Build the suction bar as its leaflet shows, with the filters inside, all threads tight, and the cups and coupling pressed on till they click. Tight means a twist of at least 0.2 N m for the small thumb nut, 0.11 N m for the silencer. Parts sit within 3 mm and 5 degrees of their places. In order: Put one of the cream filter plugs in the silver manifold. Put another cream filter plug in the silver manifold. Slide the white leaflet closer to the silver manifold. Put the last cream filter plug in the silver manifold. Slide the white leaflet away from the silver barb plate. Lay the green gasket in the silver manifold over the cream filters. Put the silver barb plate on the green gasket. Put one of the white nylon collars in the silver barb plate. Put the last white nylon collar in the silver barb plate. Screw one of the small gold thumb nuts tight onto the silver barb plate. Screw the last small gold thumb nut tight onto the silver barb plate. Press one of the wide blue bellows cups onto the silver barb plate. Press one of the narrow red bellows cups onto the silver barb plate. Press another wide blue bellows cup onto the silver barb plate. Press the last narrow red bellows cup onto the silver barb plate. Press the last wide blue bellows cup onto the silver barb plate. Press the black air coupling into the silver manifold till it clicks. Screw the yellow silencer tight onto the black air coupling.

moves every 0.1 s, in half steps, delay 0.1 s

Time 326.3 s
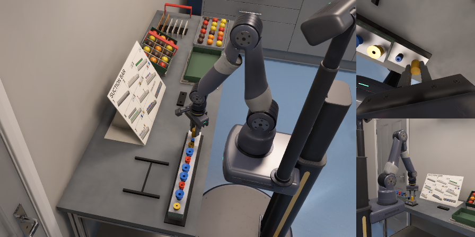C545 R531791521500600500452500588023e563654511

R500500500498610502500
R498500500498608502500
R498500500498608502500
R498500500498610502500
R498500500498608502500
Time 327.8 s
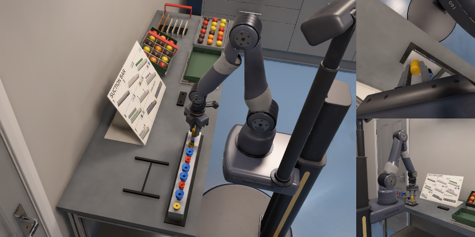C545 R531791520501600500553499415023e562654511

R500500502500602502500
R500500502500562500500
R500500502500522500500
hold
hold
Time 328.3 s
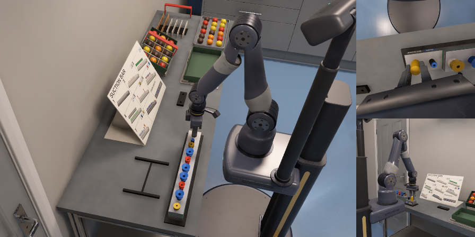C545 R531791520501600499496499400023e562654512

R500500502502500502515
R500500502502500502511
R502500502500500500500
R502500500
R500500500500492500500
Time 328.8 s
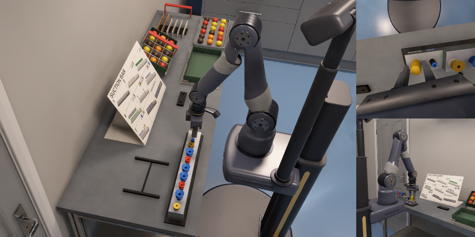C545 R531791521500600500496500400034e562654511

R500500500500460500500
R502500500500424500500
R502498500500408500500
R500498500500404500500
R500500502500404500500
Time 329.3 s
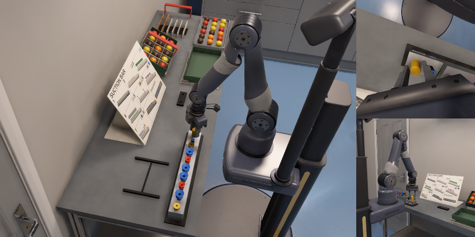C545 R531791520500600500550500413034e562654511

R500500502500406500500
R502500500500404500500
R502498500500404500500
R500498500500404500500
R500500500500406500500
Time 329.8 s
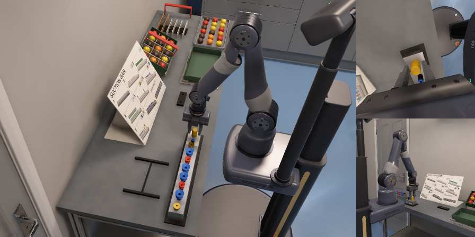C545 R531791520500600500599500486034e563654511

R500500500500406500500
R500500500500406500500
R500498502500406502500
R502498502500404502500
R502500500502406500500
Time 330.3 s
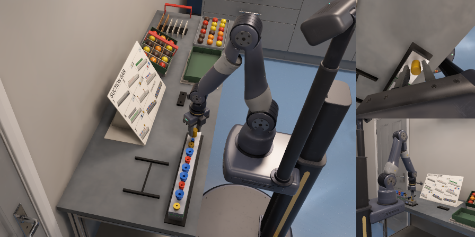C545 R531791521499600500572501569034e563654511

R500500500502412500500
R500500500500444500500
hold
hold
hold
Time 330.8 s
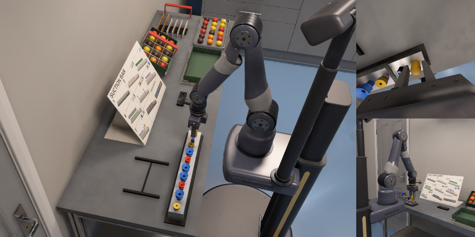C545 R531791520499600500529500596034e563654511

R500498502500500500480
hold
hold
hold
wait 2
R500500500500522500500
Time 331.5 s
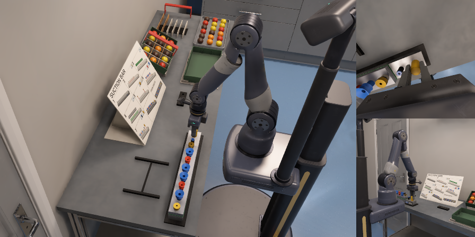C545 R531791520499600500528500596023e563654511

R500500500500558500500
R502500500500584500500
R502500500498590500500
R502500500498592500500
R502500500500594500500
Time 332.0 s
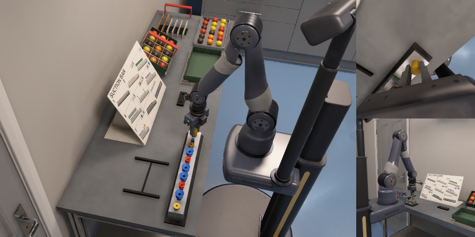C545 R531791521500600500574500567023e563654511

R502500500498594500500
R502500500498592500500
R502500500498586500500
R502500500498572502500
R502500500498564502500
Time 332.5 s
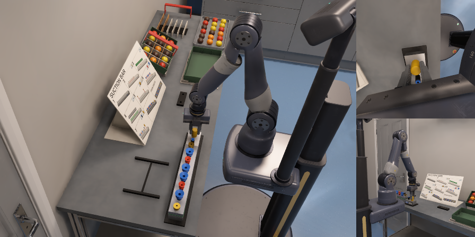C545 R531791521500600501599500488023e563654511

R502500500498562500500
R502500500500562500500
R502500500500562502500
R502500502500564500500
R502500502500564500500
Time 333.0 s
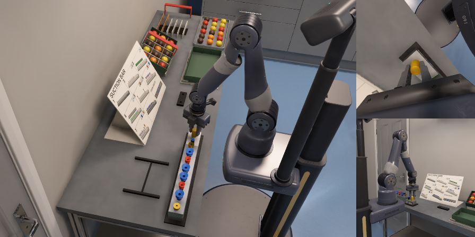C545 R531791520500600500577500436024e563654511

R502500500500564502500
R502500500500562502500
R502500500500548500500
R502500502500526500500
R502500500
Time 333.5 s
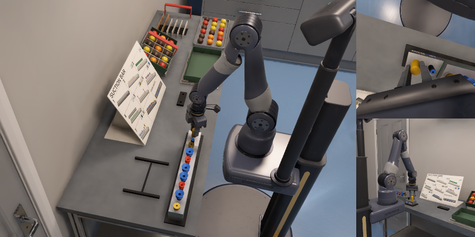C545 R531791520500600500533500406024e563654511

hold
hold
R502500500500538500500
R502500500500568500500
R502500500500552500500
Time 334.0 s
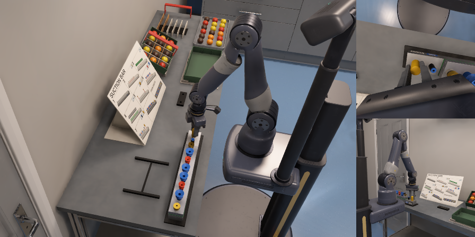C545 R531791520500600500520500402024e563654511

hold
hold
hold
R502500500500502500516
hold
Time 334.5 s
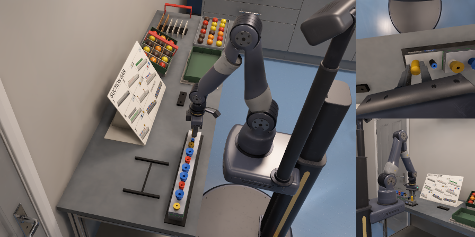C545 R531791520501600500498500400023e563654511

hold
hold
R500492502
R500478502
R500468502
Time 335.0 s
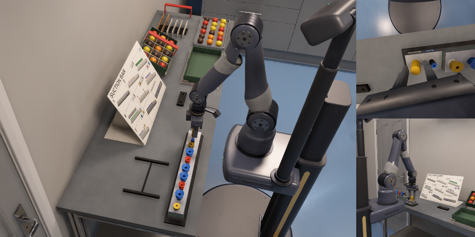C545 R531790520501600500497500400039e563654511

R500464500500498500500
R502454500500490500500
R502438502500478500500
R500422502500470500500
R500414500500466500500
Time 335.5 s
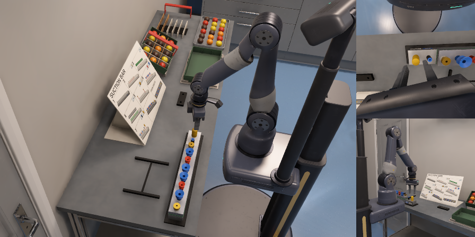C545 R531776521500600500509500400039e577650507

R500424500500468500500
R500446500498476500500
R500470502498484500500
R500492502500492500500
hold
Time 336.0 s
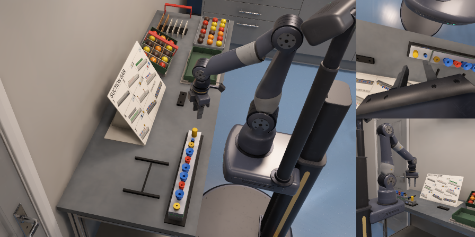C545 R531761521499600500531500405039e594649502

R500504500
hold
hold
hold
hold
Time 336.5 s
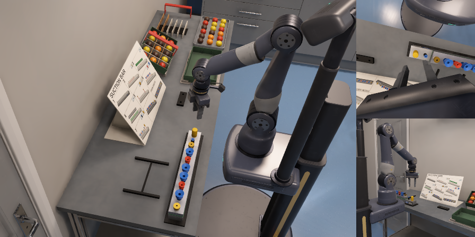C545 R531762520500600500531500405039e593649502

hold
hold
hold
hold
hold
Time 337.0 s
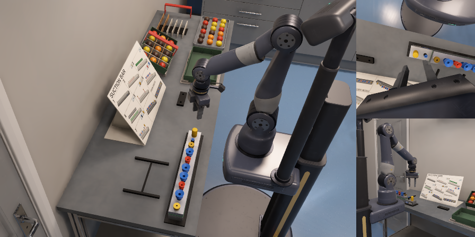C545 R531762520500600500531500405039e593649502

done
